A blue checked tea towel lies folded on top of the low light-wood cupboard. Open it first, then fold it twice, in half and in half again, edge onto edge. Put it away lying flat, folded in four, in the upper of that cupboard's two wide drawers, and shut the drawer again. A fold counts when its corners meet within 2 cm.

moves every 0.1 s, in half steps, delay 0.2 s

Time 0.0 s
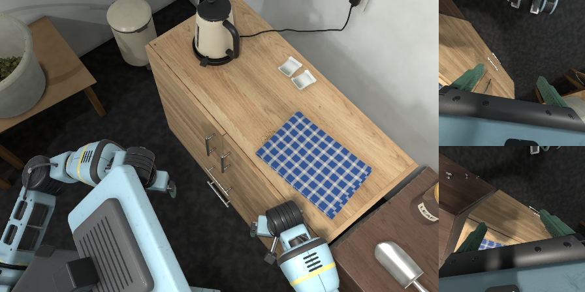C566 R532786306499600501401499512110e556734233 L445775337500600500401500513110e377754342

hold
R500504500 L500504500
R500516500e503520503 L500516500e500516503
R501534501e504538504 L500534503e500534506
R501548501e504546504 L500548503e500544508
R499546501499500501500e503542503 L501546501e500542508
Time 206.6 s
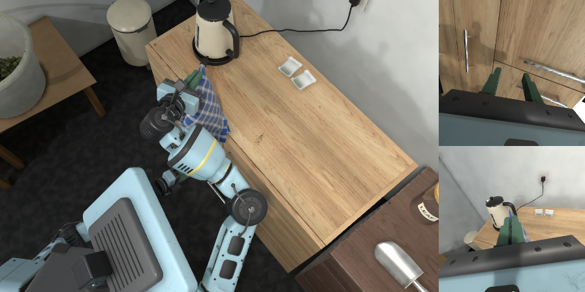C566 R479731409542527586590500456003e511753321 L464869388574536557529407522044e359853315

R437560509497506503500 L513520499496500504500
R436562508497508503500 L513518499
R437560509496508501500 L514520498498500504500
R443554510496506501500 L513518499498502504500
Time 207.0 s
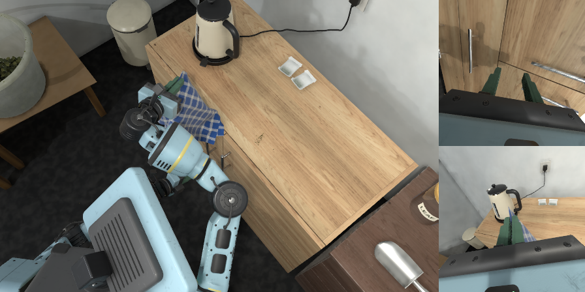C566 R463746412547531583587501451003e499757326 L467875388573540556531408524044e363853315

R452546507497504503500 L508514500497500503500
R469532505 L506510500
R483516502499502501500 L504504499
R494506500
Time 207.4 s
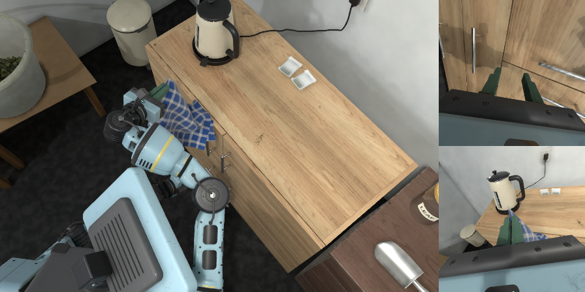C566 R453756414550534580585500447003e488762330 L470878388572542555533409525044e366852316

L500502500
hold
hold
hold
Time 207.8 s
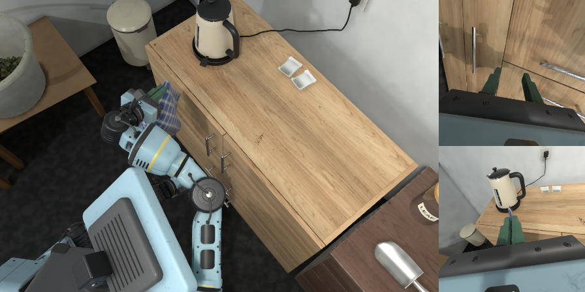C566 R450758414550535579585500447003e485762330 L470879388572542555533409526044e366852315

hold
L500498500
L499498499
hold
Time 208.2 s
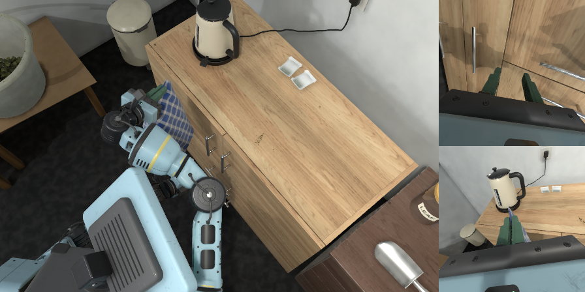C566 R451758414550535579585500447003e485762330 L470879388572542555533409526044e366852315

hold
hold
hold
hold
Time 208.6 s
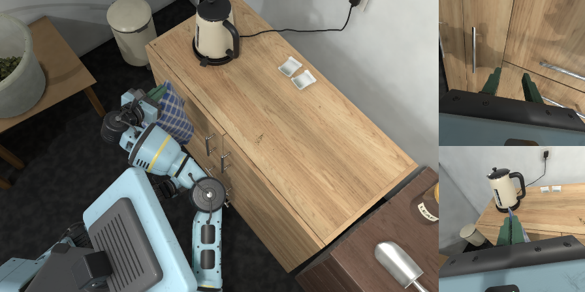C566 R451758414550535579585500447003e485762330 L470879388572542555533409526044e366852315

hold
hold
R499508501 L500508500
R500524503499500499500e498526507 L500522500e496516507
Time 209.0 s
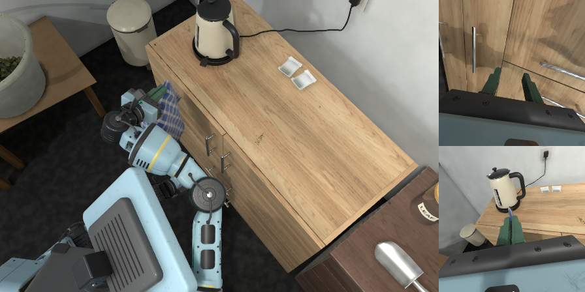C566 R451758414550535579585500447003e485762330 L470879388572542555533409526044e366852315

R500538503e500550514 L500538500499500501500e493536512
R500550506e501562516 L499548501e491548514
R500552503500500500500e502564517 L500552500e494548511
R500550500e504562516 L500552500e494548508
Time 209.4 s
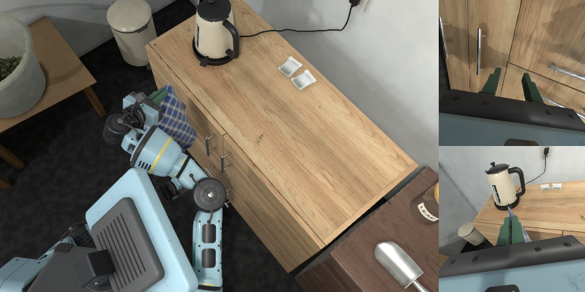C566 R451765415550535579585500447003e486768332 L470885388572543555534410527044e366856316

R500544500e502556514 L500544500e494548508
R500542500e502550514 L500540500e494548508
R500538500e502550514 L500540500e494548508
R500536500e501548513 L500536500e495548510
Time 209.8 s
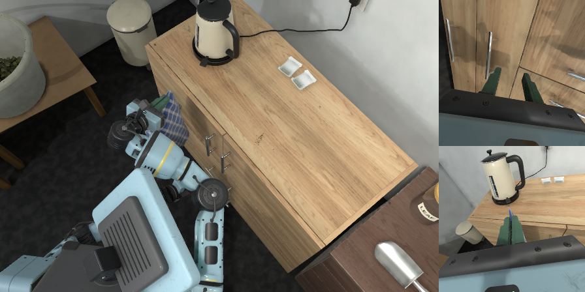C566 R451776415550535579585499447003e486782335 L470896388572543555534410527044e364867319

R500536500e501546513 L500536500e494548508
R500536500e501546513 L501536501e497548508
R499538499e501548513 L501538501e497548508
R499536499e501548513 L499536501e494548508
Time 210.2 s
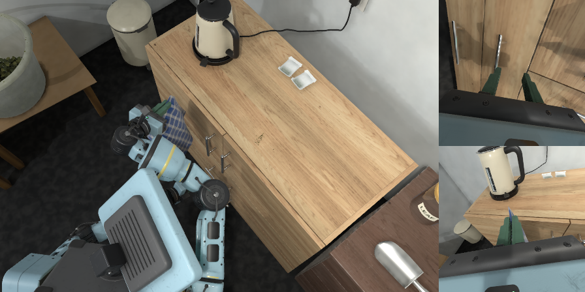C566 R451784415550535579585500447003e487793338 L470904387572543555534410527044e363877320

R499534499e501546513 L499536501e494546508
R500534497e501544513 L500534500e495544510
R500530497e501542513 L500530500e495542510
R500520497e498534510 L500522500e495536510
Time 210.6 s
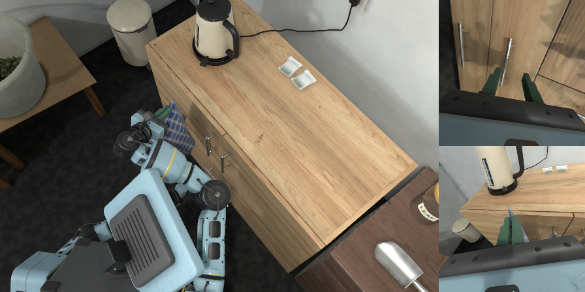C566 R450792415550535579585499447003e488803341 L470912388572543555534410526044e362888322

Re497520506 L500508500501500499500e496520507
R500500497 L501500499
hold
hold
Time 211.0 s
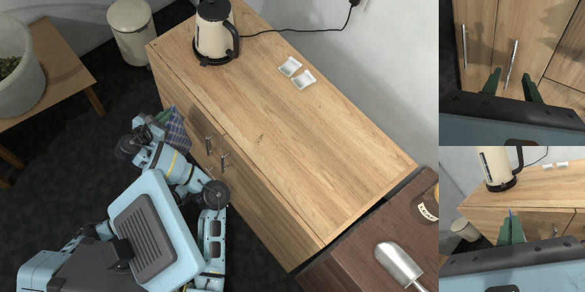C566 R450796414550535579585500447003e487810343 L470916388572542555533409526044e361895324

hold
hold
hold
hold
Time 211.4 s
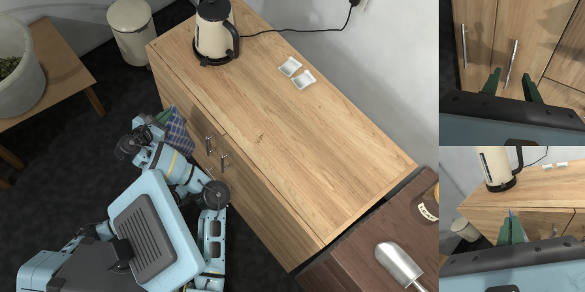C566 R450796414550535579585500447003e487810343 L470916388572542555533409526044e361895324

hold
hold
hold
hold
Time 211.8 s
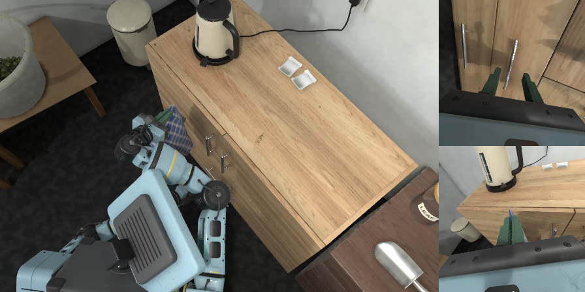C566 R451796414550535579585500447003e487810343 L470916388572542555533409526044e361895324

hold
hold
hold
hold
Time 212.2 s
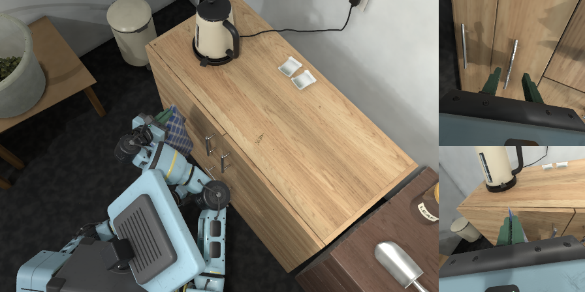C566 R451796414550535579585500447003e487810343 L470916388572542555533409526044e361895324

hold
hold
hold
hold
hold
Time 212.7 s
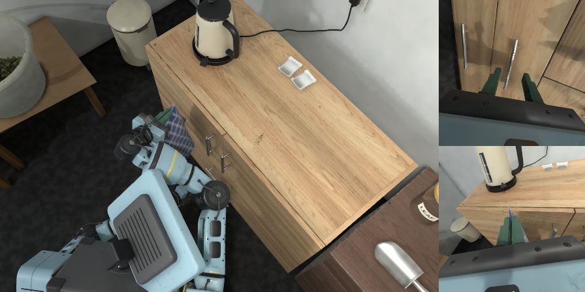C566 R451796414550535579585500447003e487810343 L470916388572542555533409526044e361895324

hold
hold
L514508512500502500497
L529520522
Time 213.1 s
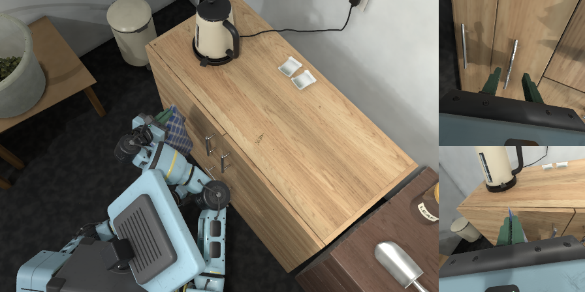C566 R451796414550535579585500447003e487810343 L470916388572542555533409526044e361895324

L542528530
L546532534501500501497
L543526534
L536522529
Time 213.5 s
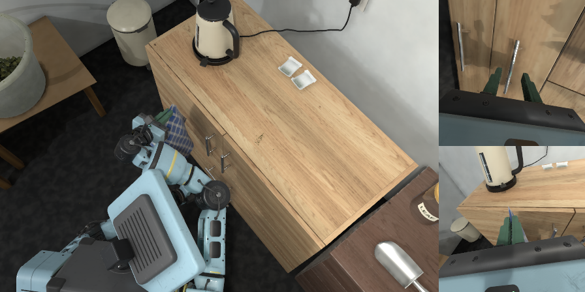C566 R450796414550535579585500447003e487810343 L476920392572542554534409526041e368893326

L532518525
L529516522
L526514519499500501500
L522512515
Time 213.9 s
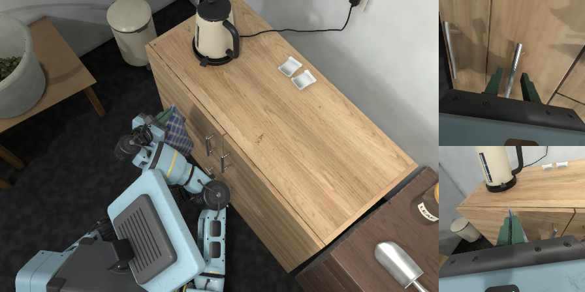C566 R451796414550535579585500447003e487810343 L484925399572542555534409525038e380887329

L512506507
L503502503
hold
hold
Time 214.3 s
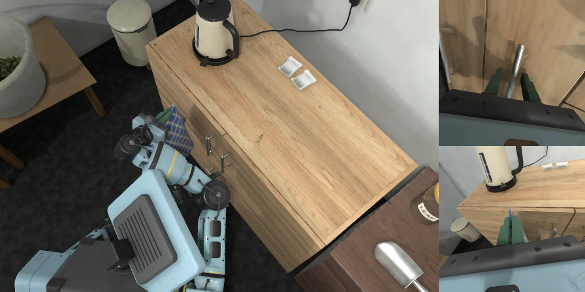C566 R451796414550535579585500447003e487810343 L489928402572543555534410525038e388883330

hold
L500500500500500500462
hold
hold
hold
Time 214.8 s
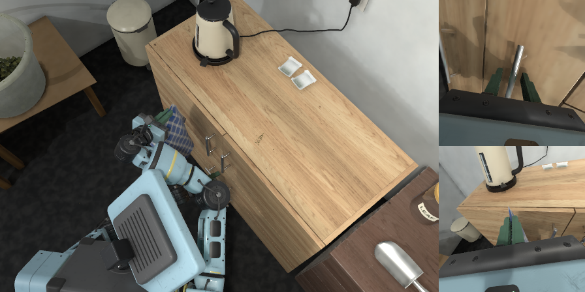C566 R450796414550535579585500447003e487810343 L489927402572543555534410525034e388883331

hold
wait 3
L492500494
L479500484
L459500468
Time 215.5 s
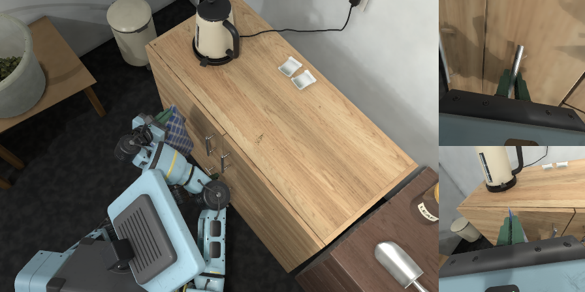C566 R450796414550535579585500447003e487810343 L489927402572543555534410526012e388883331

R497496497503500500500 L441500454
L431500447501500499500
L428500447
L428500447
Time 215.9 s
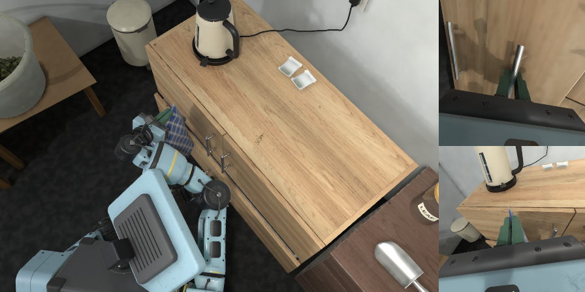C566 R451796414550535579585500447003e488810343 L482927397572543555534410526012e378890327

L429500448
L428500447
L427500448
L425502447
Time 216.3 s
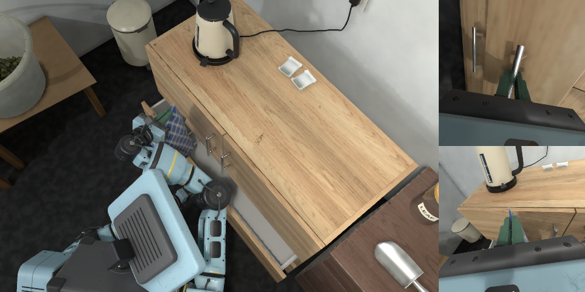C566 R451796414550534579585500447003e488810343 L467927385572543555534410526012e360898320

L425502447
L422502447
L422502447500500500500
L424502448
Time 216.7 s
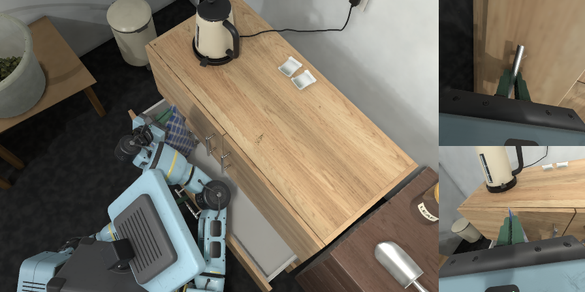C566 R451796414550534579585500447003e488810343 L453927374572542555534409526012e344901311

L425502450
L433502455
L446502466
L461502479
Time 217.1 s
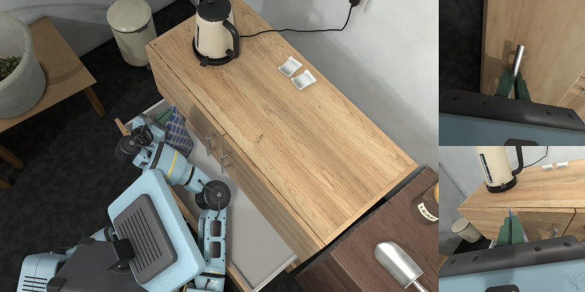C566 R451796414550534579585500447003e488810343 L441927364572542555534409525012e330901300

L472502488
L479502492
hold
hold
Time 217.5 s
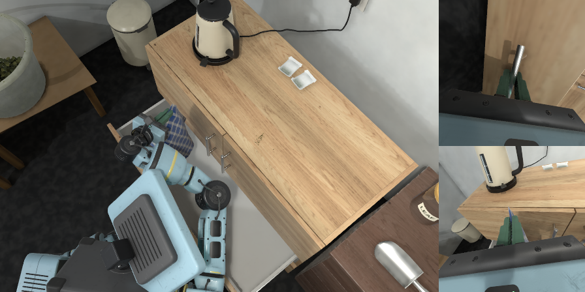C566 R451796414550534579585500447003e488810343 L432927358572542555533409525012e323900295

hold
L479502492
L465502483
L454502474
L451502472
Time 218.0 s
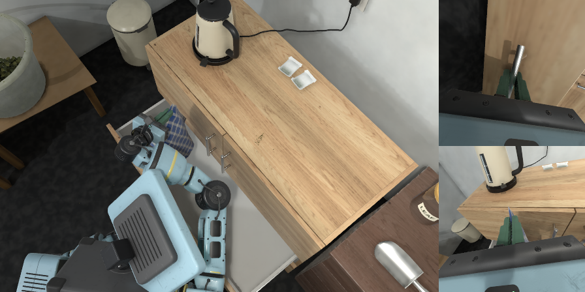C566 R451796414550534579585500447003e488810343 L431927357572542555533409525012e322899295

L455502476
L461502479
L469502485
hold
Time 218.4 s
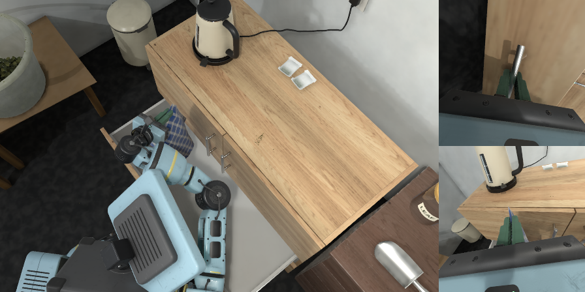C566 R451796414550534579585500447003e488810343 L424927352572542555533409525012e315897289

L484502498499498501500
hold
hold
L484502498499498501515
L483502497500498503529
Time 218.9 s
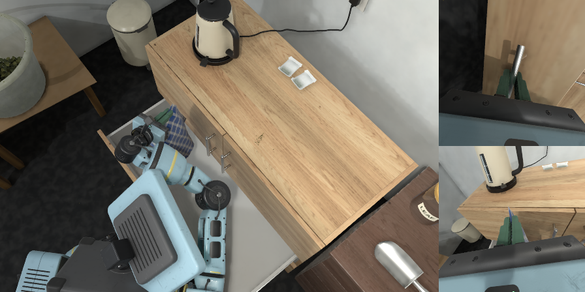C566 R451796414550534579585500447003e488810343 L422927350573542555533409525012e313896287

L479496495
L480490494499498501514
L468482489
R500500500 L452472487500500500504
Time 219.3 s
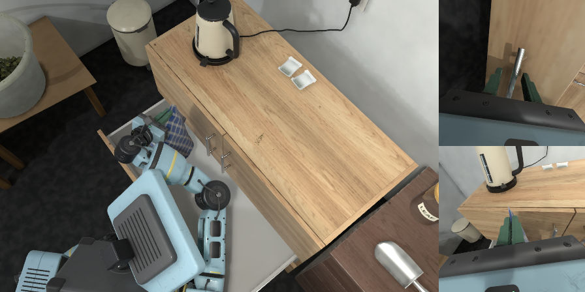C566 R450796414550534579585500447003e488810343 L419927349571543555534410525043e311895286

L449460501507504504500
L453450517517508512504
L459442535524512516500
L466438546526514519503
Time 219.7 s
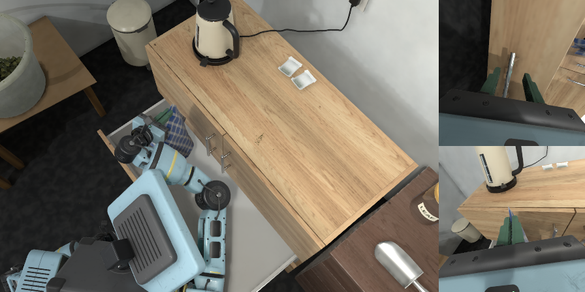C566 R450796414550534579585500447003e488810343 L409920349571543556537410522051e302888285

L469434551528514521500
L469432551528514521504
L470432550528514521500
L473432550528512521503
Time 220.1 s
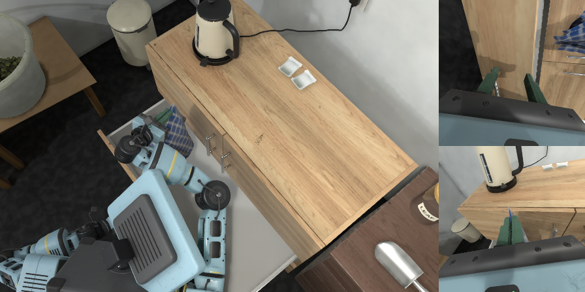C566 R450796414550534579585500447003e488810343 L401906358571542557551414500058e293875297

L483434543529512519500
L495436535531512518500
L506438527532510517500
L516438520532506517503
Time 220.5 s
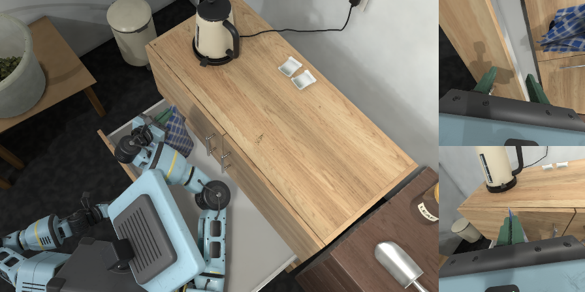C566 R450796414550534579585500447003e488810343 L397891368570540559562426477061e288862306

L522438515533506515500
L525438515533508515500
L525438515533506515500
L526438514535506514503
